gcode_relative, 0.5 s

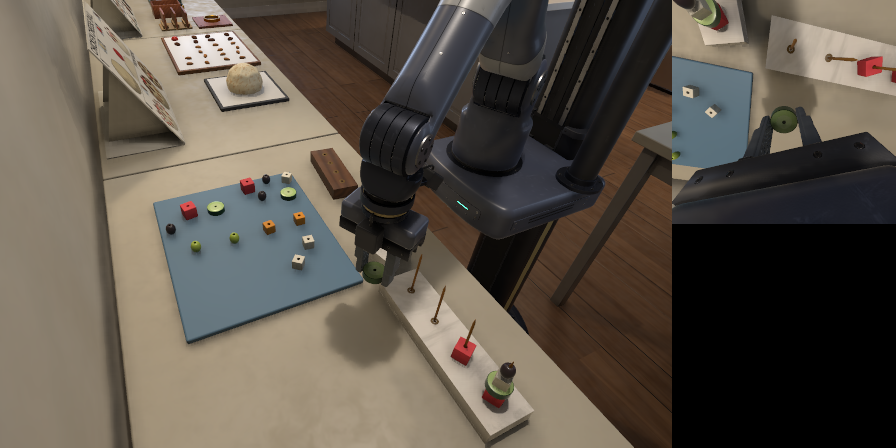R 460 210 127, 0 -1 -100, -47 88 -1, 35. Base. Camera 714 554 590, -35 -66 -66, -90 43 5

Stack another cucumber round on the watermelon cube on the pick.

G91 G1 X-55.5 Y80.0 Z23.5 A0.0 B0.0 C0.0 S32.6
